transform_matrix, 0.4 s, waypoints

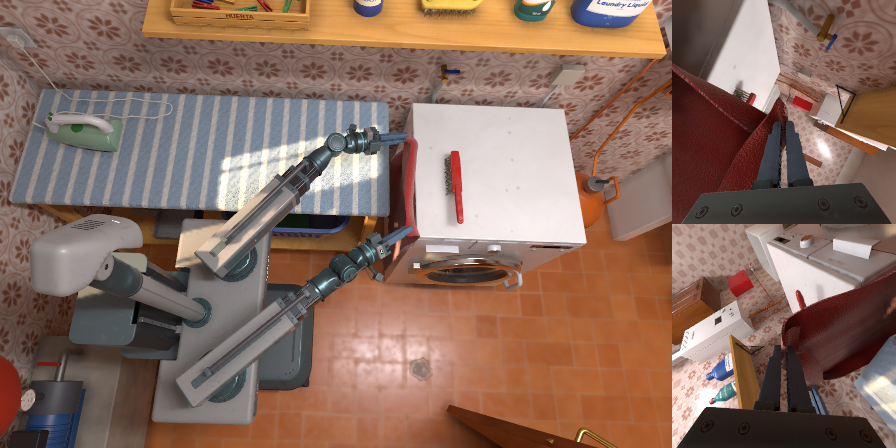R 581 263 194, 80 57 -16, -44 39 -81, 6. L 578 582 192, 95 26 -16, 0 51 86, 5. Camera 348 -144 1400, 1 33 -95, 100 3 2
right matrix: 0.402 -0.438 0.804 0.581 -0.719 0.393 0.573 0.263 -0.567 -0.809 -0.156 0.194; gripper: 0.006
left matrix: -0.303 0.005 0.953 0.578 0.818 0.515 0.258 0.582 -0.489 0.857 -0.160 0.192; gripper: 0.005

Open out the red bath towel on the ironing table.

right matrix: 0.406 -0.432 0.805 0.581 -0.716 0.397 0.574 0.263 -0.568 -0.810 -0.148 0.174; gripper: 0.007
left matrix: -0.298 -0.005 0.954 0.578 0.818 0.514 0.258 0.582 -0.492 0.858 -0.149 0.173; gripper: 0.000
